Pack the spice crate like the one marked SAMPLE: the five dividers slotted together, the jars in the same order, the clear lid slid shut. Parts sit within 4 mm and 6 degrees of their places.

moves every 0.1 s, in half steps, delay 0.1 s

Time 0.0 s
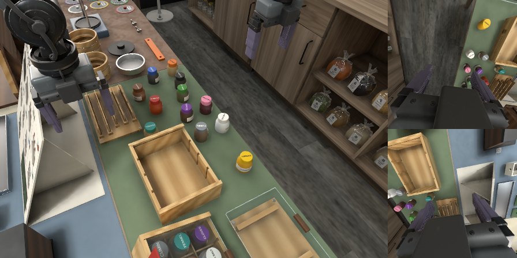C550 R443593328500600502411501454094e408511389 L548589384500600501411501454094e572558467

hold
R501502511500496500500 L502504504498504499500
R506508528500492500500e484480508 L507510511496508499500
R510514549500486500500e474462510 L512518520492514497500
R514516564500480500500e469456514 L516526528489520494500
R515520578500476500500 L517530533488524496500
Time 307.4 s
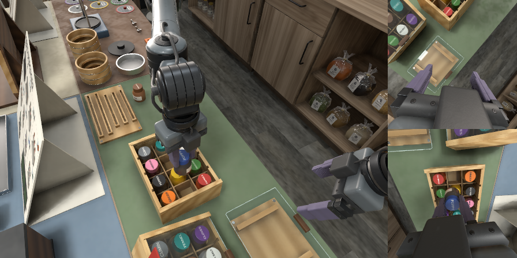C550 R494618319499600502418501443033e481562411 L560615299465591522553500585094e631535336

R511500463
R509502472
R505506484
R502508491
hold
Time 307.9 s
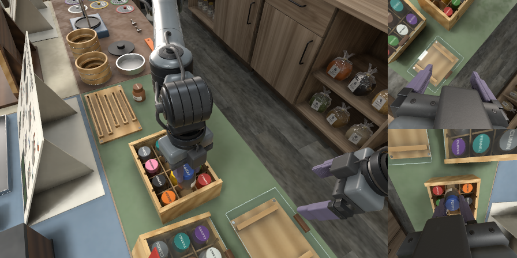C550 R496620311499600502418500443033e482560402 L560615299465591522553500585094e631535336

R501500498
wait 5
R498500499
R495502496
R495502496
R497502498
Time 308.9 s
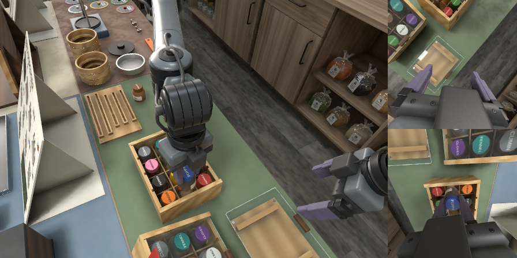C550 R496620311499600502418500443033e482560401 L560615299465591522553500585094e631535336

R500504500
R500506500
R497508500
R498510499
R500510500
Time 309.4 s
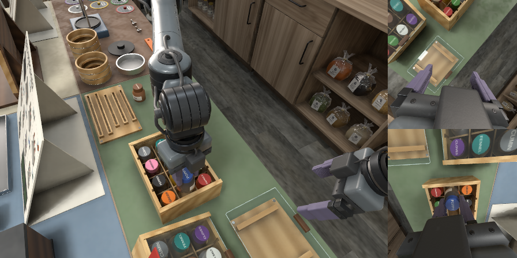C550 R495622311499600502418500443033e482559401 L560615299465591522553500585094e631535336

R500510500
R499510502
R500510500
R500512500
R500510500
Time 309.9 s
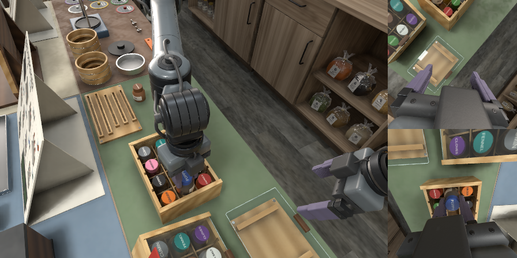C550 R495625311499600502418500443033e481559400 L560615299465591522553500585094e631535336

R500510500
R500510500
R500510500
R500510500
R500510500
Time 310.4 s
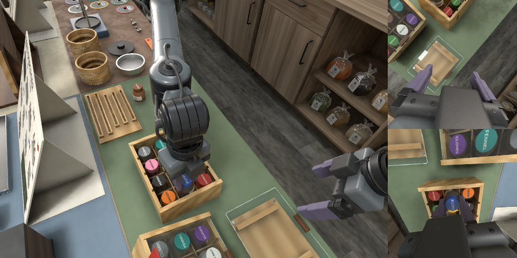C550 R495627311499600502418500443033e481559400 L560615299465591522553500585094e631535336

R500508500
R500508500
R500508500
R500508500
R500508500
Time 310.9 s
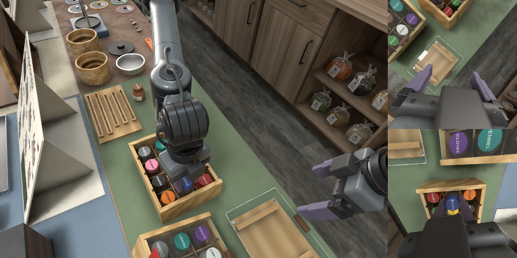C550 R495630311499600502418500443033e481559400 L560615299465591522553500585094e631535336

R500508500
R500510500
R500510500
R500510500
R498510499
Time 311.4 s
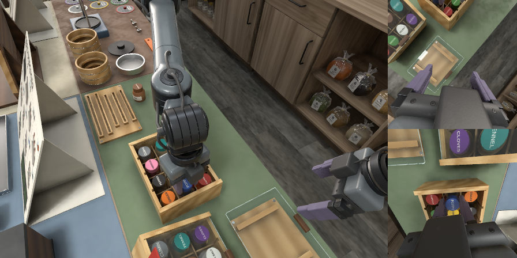C550 R495633311499600502418500443033e481559399 L560615299465591522553500585094e631535336

R498510499
R500510500
R500510500
R500512500
R500510500
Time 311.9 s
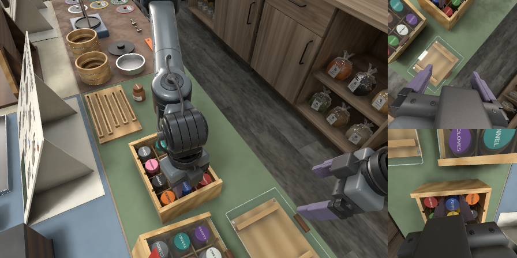C550 R495635311499600502418500443033e481559398 L560615299465591522553500585094e631535336

R503508500
R502508501
R502508501
R500506500
R500504500
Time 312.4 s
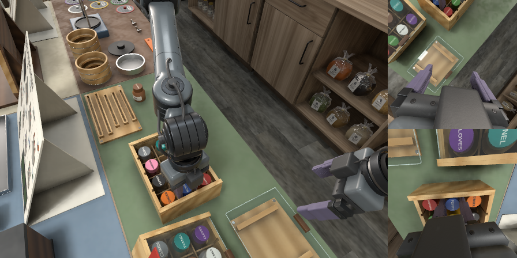C550 R495638311499600502418500443033e481558397 L560615299465591522553500585094e631535336

R500504500
R500504500
R500500500
hold
hold
hold
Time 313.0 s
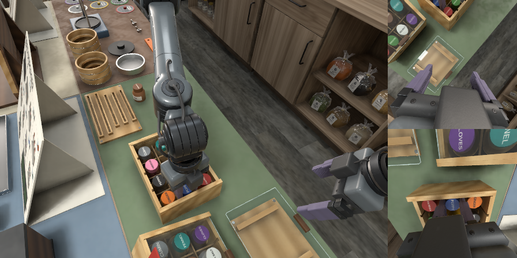C550 R495639311499600502418500443033e481558397 L560615299465591522553500585094e631535336

hold
hold
R500500500500500500514
R500500500500500500507
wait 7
Re492498497
Re485498493
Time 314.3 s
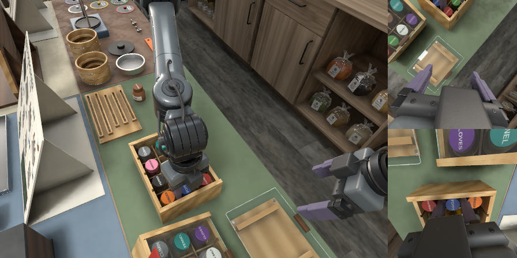C550 R495639311500600502418501443040e480558397 L560615299465591522553500585094e631535336

Re482496491
R500496500e485496491
R500480500
R499462504500502497500
R496446512500504497500
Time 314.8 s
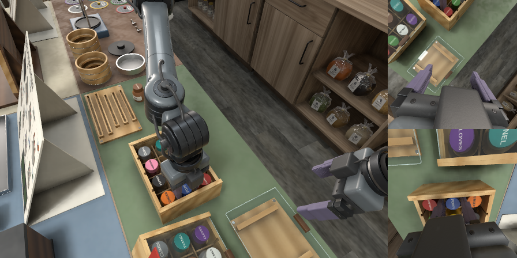C550 R495637311499600501418500443040e477558396 L560615299465591522553500585094e631535336

R489446527501508498500
R472468552503514500500
R461492576502520501500
R458502587500524500500
R459502585500526500500
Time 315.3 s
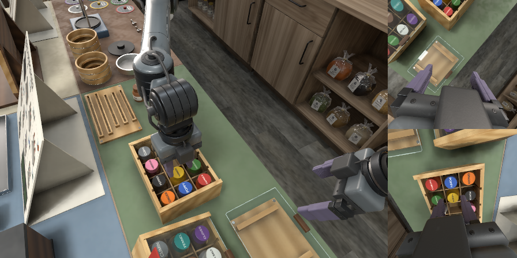C550 R490627322501600501412501452040e479562411 L560615299465591522553500585094e631535336

R461502583500526500500
R461502586502524501500
R460502588502524501500
R461502586500524500500
R461504586500524500500
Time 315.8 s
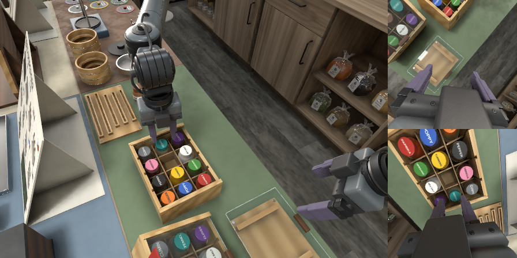C550 R477627348501600501403501477040e480563441 L560615299465591522553500585094e631535336

R461506586500524500500
R461504583502524501500
R462502582503524500500
R461504583500524500500
R462506585500526500500
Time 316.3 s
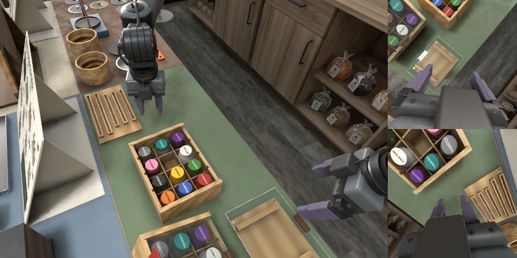C550 R467628370501600501400502498040e484558457 L560615299465591522553500585094e631535336

R457502585500526500500
R456500582500524500500
R458500584502524501500e557474524
R461502583502524501500
R466508573500520500500e542482505
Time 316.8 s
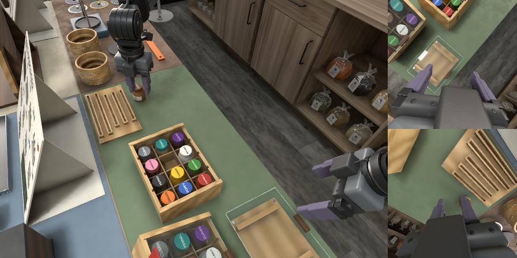C550 R456628394502600501402502522040e500550469 L560615299465591522553500585094e631535336

R477518556500516500500
R487526530
R497528510
R500516500
hold
